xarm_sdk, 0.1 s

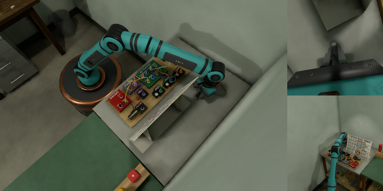R 812 504 3, 0 -26 -97, -100 1 -1, 17. Camera 1059 23 1019, -39 18 -90, 55 84 -7
arm.set_servo_cartesian([812.4, 504.4, 3.0, -179.6, -15.0, -90.9])
arm.set_gripper_position(130)

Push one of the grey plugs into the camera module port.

arm.set_servo_cartesian([815.1, 503.4, 3.2, -179.7, -15.5, -88.4])
arm.set_gripper_position(0)
